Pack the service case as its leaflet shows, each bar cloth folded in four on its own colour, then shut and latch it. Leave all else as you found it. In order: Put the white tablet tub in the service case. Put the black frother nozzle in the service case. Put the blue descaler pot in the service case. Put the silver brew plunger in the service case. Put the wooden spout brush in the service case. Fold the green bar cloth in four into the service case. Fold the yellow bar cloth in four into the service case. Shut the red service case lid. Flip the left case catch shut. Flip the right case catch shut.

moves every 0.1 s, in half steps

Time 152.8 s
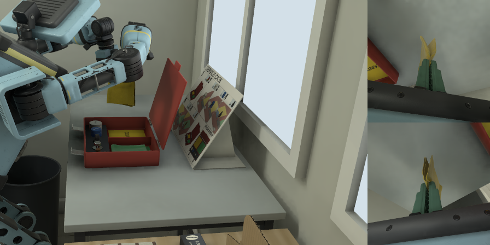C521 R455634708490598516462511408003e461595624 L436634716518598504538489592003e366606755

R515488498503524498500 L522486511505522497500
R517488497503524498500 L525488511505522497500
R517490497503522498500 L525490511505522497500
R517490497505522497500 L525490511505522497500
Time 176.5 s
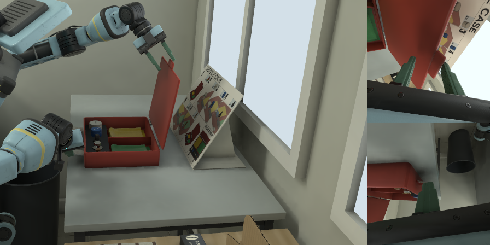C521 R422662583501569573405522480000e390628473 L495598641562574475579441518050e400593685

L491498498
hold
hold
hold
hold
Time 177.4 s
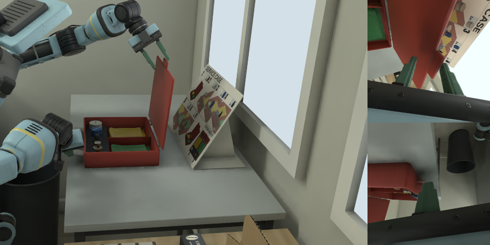C521 R422662583501569573405522480000e390628473 L489597639560576474580443518042e399592688

L463498491498500506500
L458500490498500506496
L454502489499500504500
L452504488500500503500
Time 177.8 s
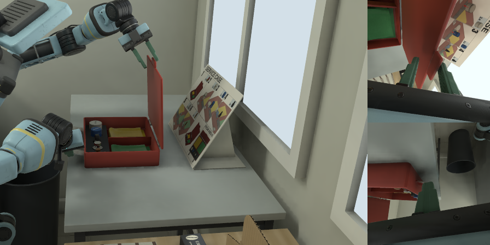C521 R422662583500569573405522480000e390628473 L480597637557578474582446518038e398593693

L448508487
L445510487
L444512488e489502531
L444514488
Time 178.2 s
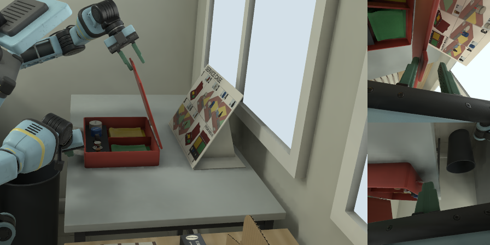C521 R422662583500569573405522480000e390628473 L468599634557578474582446518038e396595700

L447518488
L447522488
L444526488
L444528488
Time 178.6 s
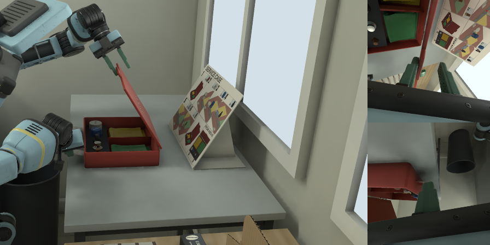C521 R422662583501569573405522480000e390628473 L456604632557578474582446518038e394598706

L448532490500500497500
L451534489501500496500
L453538491503500497500e491508519
L455542490503500497500
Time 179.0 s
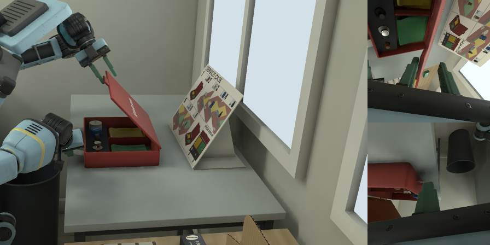C521 R422662583501569573405522480000e390628473 L445612630560576475580443518038e392600711

L458544490503500497500
L461546490503498497500
L464546490504498498500
L467546492504498498500
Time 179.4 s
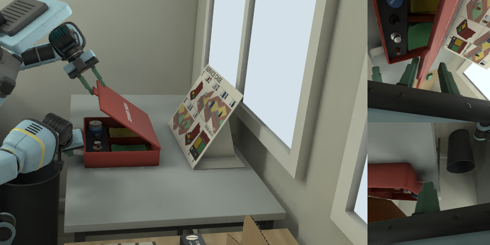C521 R422662583501569573405522480000e390628473 L436622628562575477579441517038e392604713

L470546492504498495500
L471546494504498495500
L473548495504498495500
L474548496504498495500
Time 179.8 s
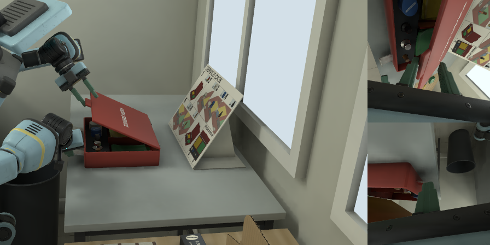C521 R422662583501569573405522480000e390628473 L430633627565573481576437517038e393608712

L480548496504498493500
L484546497504498493500
L487544497504498495500
L491542498504498495500
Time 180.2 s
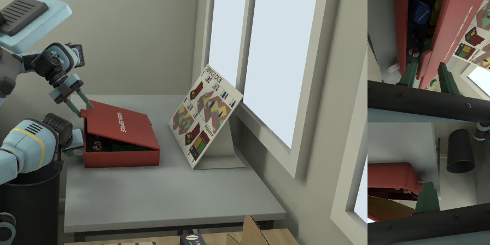C521 R422662583501569573405522480000e390628473 L427642626569571484573433516038e394612711

L491540498e504514493
L491538498503500497500
L494534498503500497500
L495530496503498497500
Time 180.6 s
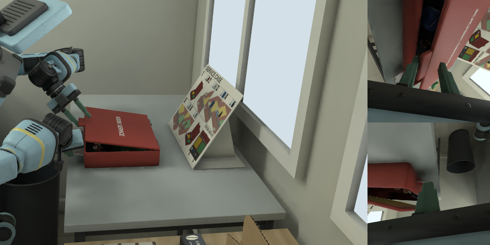C521 R422662583501569573405522480000e390628473 L425650625570570485571431515038e395616710

L497526497
L497524500
L499520502501500498500
L499516502
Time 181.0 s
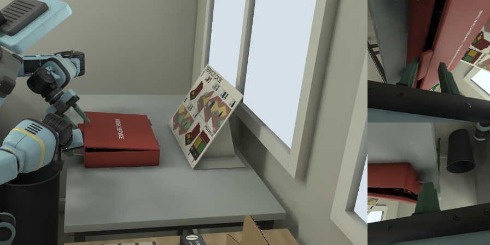C521 R422662583501569573405522480000e390628473 L424655625571569486570430515038e396619709

L502512501
L502510501
L502508501500498497500
L500508500
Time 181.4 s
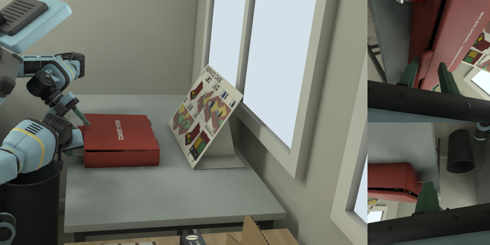C521 R422662583501569573405522480000e390628473 L424658625572568487569429515038e396621708

L500508500
L500506500
L500506500
L501508498
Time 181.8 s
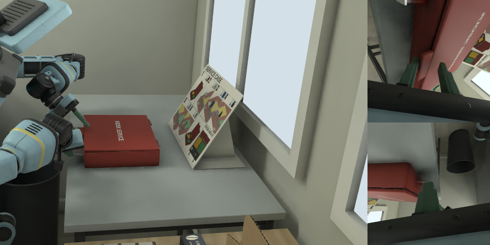C521 R422662583501569573405522480000e390628473 L424659625572568487569429515038e396622708

L501508498
L501506498
L500506500
hold
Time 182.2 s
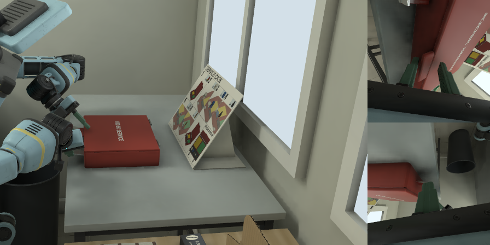C521 R422662583501569573405522480000e390628473 L424660625572568487569429516038e396623708

hold
L500502500
hold
hold
L493494502
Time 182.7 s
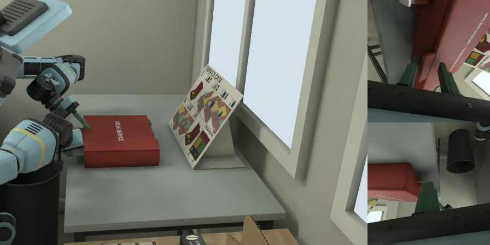C521 R422662583501569573405522480000e390628473 L424661625572568487569429516038e396623708

L485486503
L477480502499500507500
L475476505497500516500
L481478510494502522500e488478524
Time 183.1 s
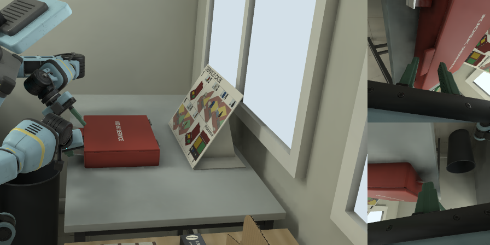C521 R422662583501569573405522480000e390628473 L420657626568572486573433516038e396621709

L487484515492502525493
L489488519491502526500
L488492524491502526492
L488496526489502525493
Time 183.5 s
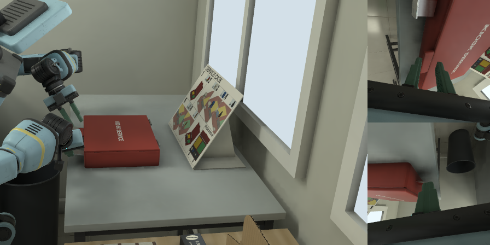C521 R422662583501569573405522480000e390628473 L417654630554582480584450519027e391619717

L489498528490504523492
L489500531487504518494
L488502532485504511493
L487504536483506507500
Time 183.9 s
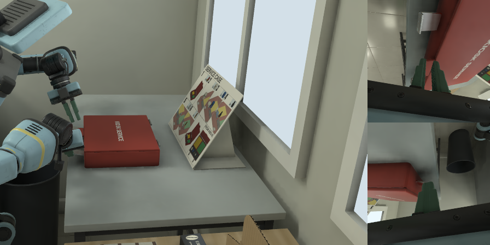C521 R422662583501569573405522480000e390628473 L415654636541586471591463520012e383623727

L487502536482506506496
L486502538481506507500
L484502537482506506497
L484504537482506506500
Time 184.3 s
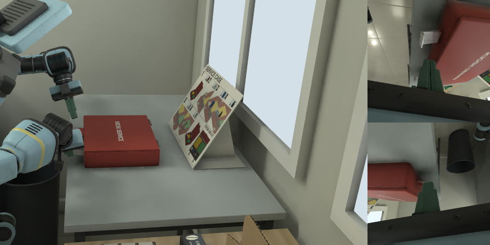C521 R422662583501569573405522480000e390628473 L412654645536583457593470521000e368627739

L484506534482504506500
R500502503 L484508537482504503500
R499506504 L484514537484504500500
R499510507 L485520535484504500500
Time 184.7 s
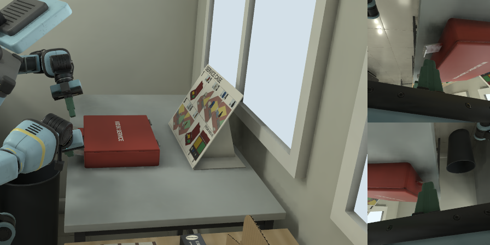C521 R422662584500568573405522480000e390629473 L409656652533578447594475521000e352631747

R498512509 L488524529484504500500
R498514511 L493528518484504500500
R498516511 L493532508487504499500
R498518511 L496536502490502499500
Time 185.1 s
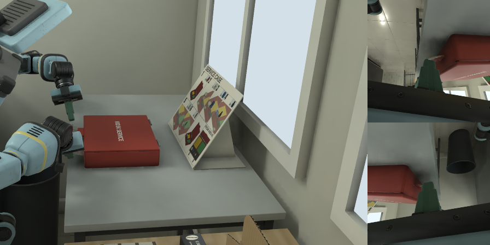C521 R421665586500569573405522480000e392631474 L406662657531571436595477521000e340633750

R498518511 L498538499493502499500
R500518516 L502532491
R500518518 L507524485
R500516518e518512513 L509518484e521506494
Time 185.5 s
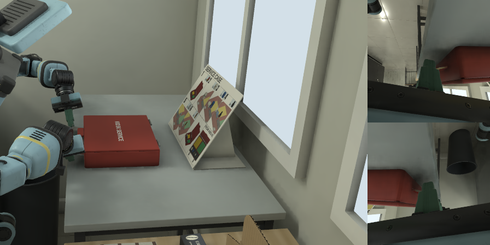C521 R421669589500569573405522480000e395635477 L406669655531568434595477520000e339637749

R498514514 L506514487
R499510510 L505508491
R499506507 L501506493
hold
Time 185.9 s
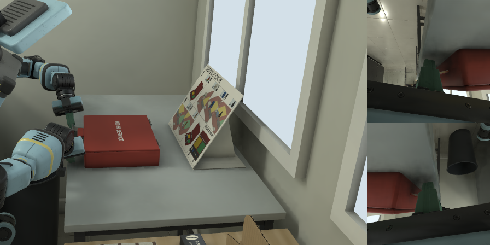C521 R421671592500569573405522480000e397637478 L408672653531569434595477521000e342637749

hold
R500500500
hold
L501500498
R500500503 L502498494
R501498508500498500500 L502496491
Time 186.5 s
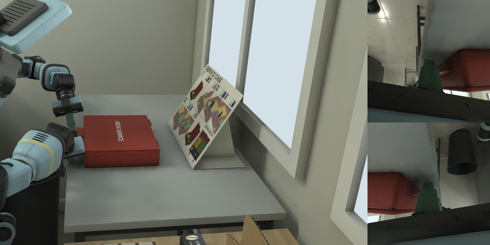C521 R421671592501569573405522480000e397637479 L408672652531569434595477521000e343638748

R499494507 L501494493
R497490503 L500492494
R497488500 L500488494
R499490502 L500488494
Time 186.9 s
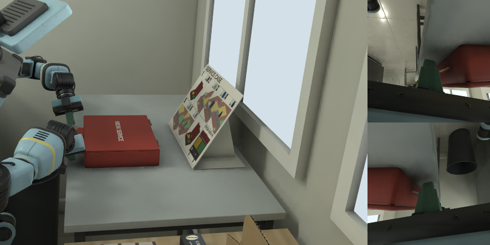C521 R421670593500569573405522479000e398637479 L408670651531569434595477521000e344637748

R499490504 L501488496
R499490504 L501488496
R500488506 L503488497
R502488504 L504490498
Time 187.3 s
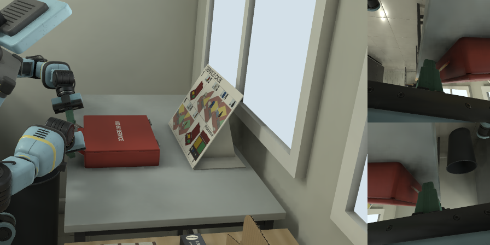C521 R421668594500569573405522479000e399637480 L408667650531569434595477521000e345637748

R502488504 L504490498
R502488504 L504490498
R505490504 L504490498
R505490504 L506490500
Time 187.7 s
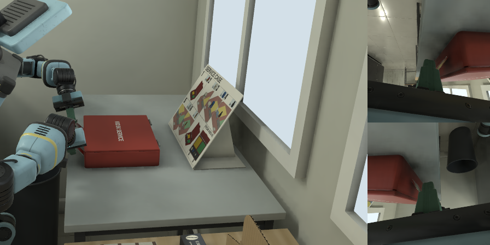C521 R421665595500569573405522479000e401637481 L409665650531569434595477521000e346636747

R505490504 L506490500
R506490502 L506490500
R506490502 L507490498
R507492504 L507492498
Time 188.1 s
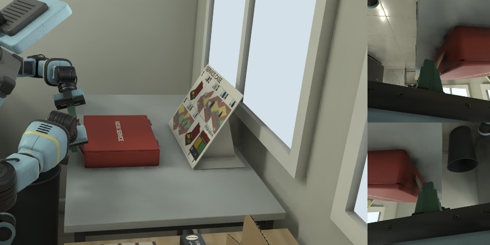C521 R422663595500569573405522479000e402637482 L410663650531569434595477521000e348636747

R507492504 L508492499
R506492505 L508492499
R508492507 L510492498
R509492505 L510492498
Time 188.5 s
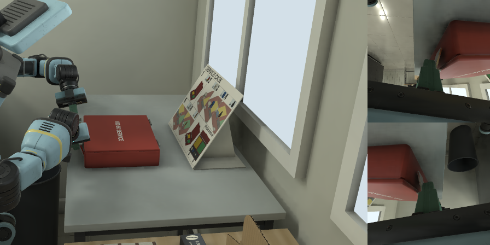C521 R424661596500569573405522479000e404637483 L412661649531569434595477521000e350636747

R509494505 L510492498
R507494504 L510494498
R507494504 L508494499
R506494502 L506496500
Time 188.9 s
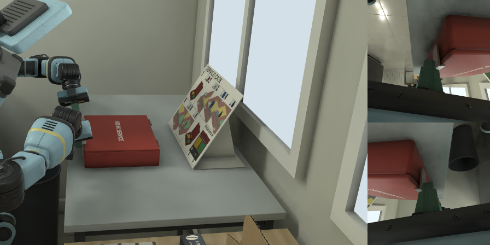C521 R425660597500569573405522479000e405637484 L414660649531569434595477521000e352635746

R506496502 L506496500
hold
L503500500
hold
hold
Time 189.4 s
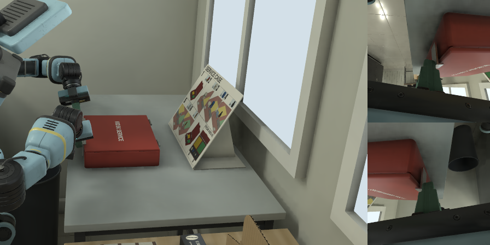C521 R426660597499569572405521479000e405638485 L415659649531569434595477521000e352635746

R497494497 L493498502
R489490491 L483494507
R487484481500502500500 L477488512499498502500
R490480475499500502500 L479480519500498503500
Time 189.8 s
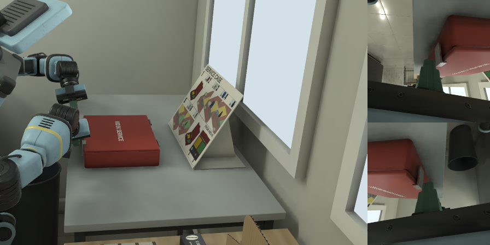C521 R424657594500569572404521480000e403636483 L411657651531569434595478522000e349634747

R496470468497500503500 L481470525502500504500
R499462465496500505500 L482462532500500506500
R500458463498500506500 L487458534500500506500
R503460463498500506529 L490458533500500506529
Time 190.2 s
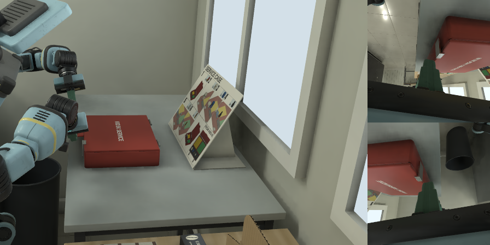C521 R423649587498570571404518479001e399630478 L408649658528570435596481522001e344629750

R507460464495500506500 L494460534501500508500
R508460467493500508540 L497460534502500510540
R512460468493500508533 L497460534502500510533e490476505
R512460468493500508540 L495460536503500508540
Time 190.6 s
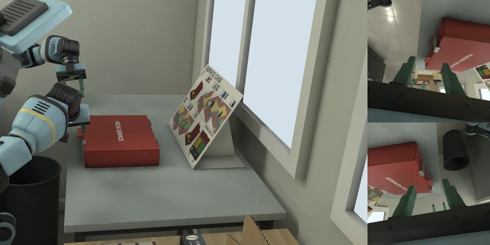C521 R426640579494573568403512479058e397626477 L407640665524573436597488522058e341625751

R510462467495500506532 L495462536503500508531
R512462465495500506536 L495462536503500508536
R512468468495500506500 L497466531503500508500
R509474474495500506516 L496472526502500507516
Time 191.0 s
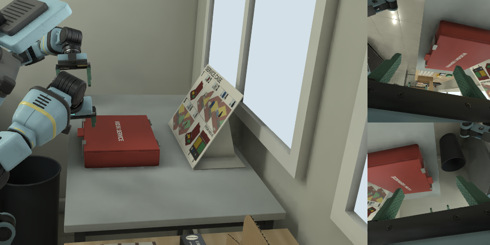C521 R428632572491575565403507478108e397624476 L406632673519575437597493521109e340621751

R506480481 L496482520
R504486490497500503500 L497488516500500503500
R501494496
L502498501502500501500
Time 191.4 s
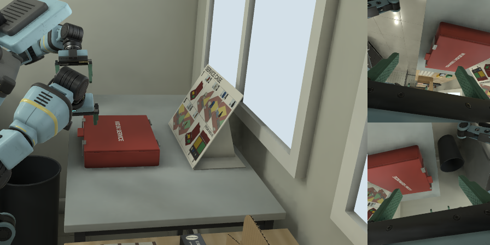C521 R428630570489576564402504478110e398623477 L405630675518576437598495521110e339621751

L500500500
hold
hold
hold
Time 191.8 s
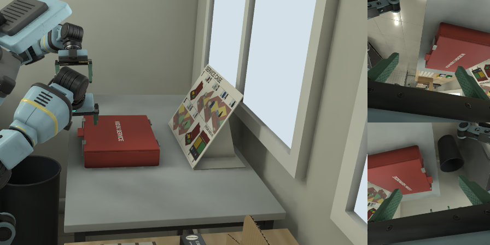C521 R428630570489576564402504478110e398623477 L405630675518576438598495521110e340620751

hold
hold
hold
hold
